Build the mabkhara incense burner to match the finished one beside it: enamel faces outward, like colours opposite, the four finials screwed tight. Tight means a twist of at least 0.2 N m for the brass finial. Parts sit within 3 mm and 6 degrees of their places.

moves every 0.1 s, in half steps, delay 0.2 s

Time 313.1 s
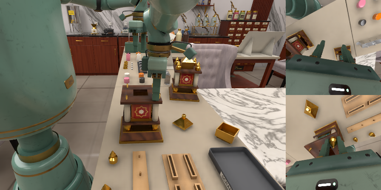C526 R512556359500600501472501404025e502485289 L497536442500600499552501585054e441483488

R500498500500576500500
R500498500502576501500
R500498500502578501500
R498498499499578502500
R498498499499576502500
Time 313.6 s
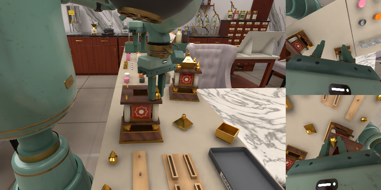C526 R511556359500600501414501449025e501491288 L497536442500600499552501585054e441483488

R498498499500576500500
R498498499500576500500
R498498499502570501500
R498498499502540501500
hold
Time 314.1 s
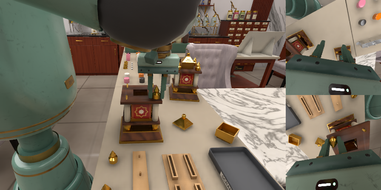C526 R511556359500600501402500520025e500496287 L497536442500600499552501585054e441483488

hold
R498500499500500500514
hold
hold
R500498500
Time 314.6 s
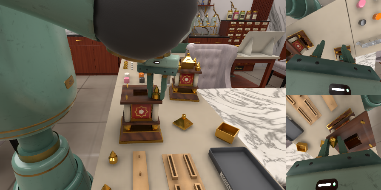C526 R511556359500600501405500532039e499497287 L497536442500600499552501585054e441483488

hold
hold
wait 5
R498500499500494500500
R498500499500472500500
R500498500500450500500
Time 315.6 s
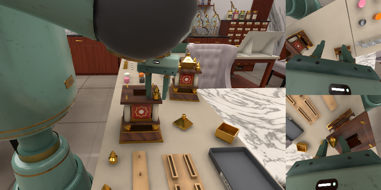C526 R511556359500600501405500531039e499497287 L497536442500600499552501585054e441483488

R500498500500440500500
R498500499501440498500
R498500499501440498500
R498498499500440500500
R500498500500442500500
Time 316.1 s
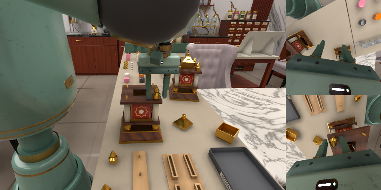C526 R511556359500600501402500482039e501493287 L497536442500600499552501585054e441483488

R500500500500442500500
R500500500500440500500
R499498502501440498500
R500498500501440498500
R498498499500440500500
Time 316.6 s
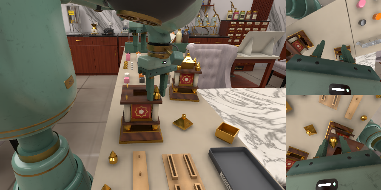C526 R512556359500600501428501431039e502488288 L497536442500600499552501585054e441483488

R498498499500440500500
R498500499500440500500
R497500501500440500500
R500498500501442498500
R500498500501440498500
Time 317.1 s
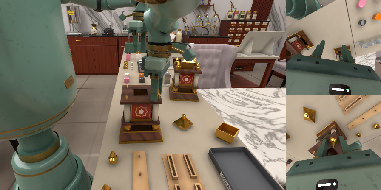C526 R512556359499600501478501403039e502484289 L497536442500600499552501585054e441483488

R500500500500440500500
R500498500500442500500
R498500499500440500500
R500498500501440498500
R500498500501440498500
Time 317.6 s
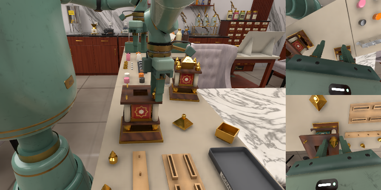C526 R512556359499600501535501406039e503480290 L497536442500600499552501585054e441483488

R498500499500440500500
R500500500500440500500
R501498498500442500500
R500498500500440500500
R498500499500446500500
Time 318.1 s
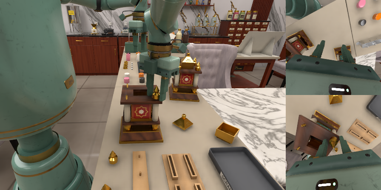C526 R512556359499600501580501441039e503476291 L497536442500600499552501585054e441483488

R499500497500470500500
R498498499500490500500
hold
hold
hold
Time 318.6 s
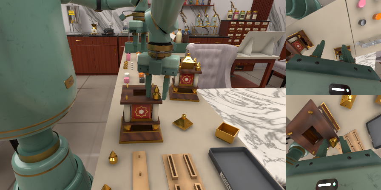C526 R512556359499600500595501469039e503475292 L497536442500600499552501585054e441483488

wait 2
R500500500500500500497
R500500500500500500497
R498500499500500500497
hold
R500498500501500498497
R500498500
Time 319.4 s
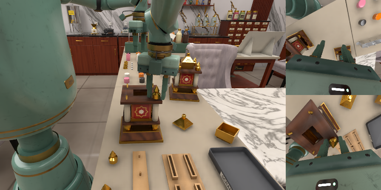C526 R512556359499600500595501469033e503475292 L497536442500600499552501585054e441483488

R500498500500500500497
R498500499
R498500499500500500497
hold
R500500500500500500497
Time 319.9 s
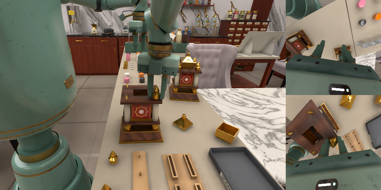C526 R512556359499600501595501469025e503475292 L497536442500600499552501585054e441483488

hold
R500500500500500500497
R500500500500500500497
R500500500500500500497
R498500499500500500497
R498500499500500500497
hold
R498500499500500500497
R500500500500500500497
R500500500500500500497
hold
hold
R498500499500500500497
R498500499500500500497
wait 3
R500500500500500500497
R500500500500500500497
hold
hold
R498500499500508500500
R498500499500536500497
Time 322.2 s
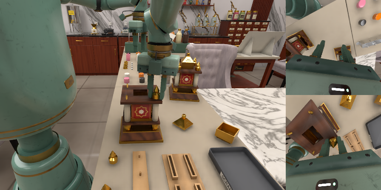C526 R512556359499600501595501469025e503475292 L497536442500600499552501585054e441483488

R498500499501564503500
R500500500501576503500
R500500500499576502500
R500500500500578500500
R500500500500578500500
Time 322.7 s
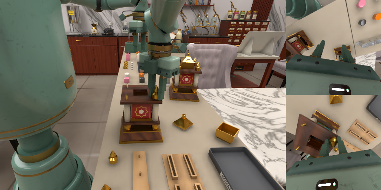C526 R512556359499600501563501423025e503478291 L497536442500600499552501585054e441483488

R500500500502578501500
R500498500502576501500
R500498500502576501500
R500498500500578500500
R500498500500576500500
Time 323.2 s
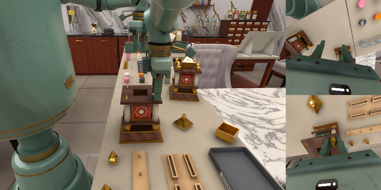C526 R512556359500600501493501400025e503483289 L497536442500600499552501585054e441483488

R500498500502578501500
R500498500502576501500
R500498500500576500500
R500498500500578500500
R500498500500576500500
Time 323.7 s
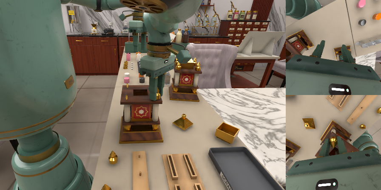C526 R512556359500600501427501431025e502488288 L497536442500600499552501585054e441483488

R500498500502576501500
R500498500502576501500
R498498499499578502500
R498498499499578502500
R498498499500570500500
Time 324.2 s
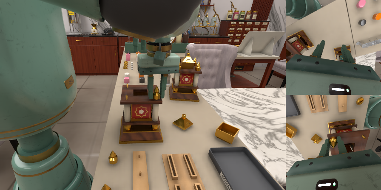C526 R511556359501600501400501499025e500494287 L497536442500600499552501585054e441483488

R498498499502540501500
R498498499502512501500
hold
hold
R498500499500500500514
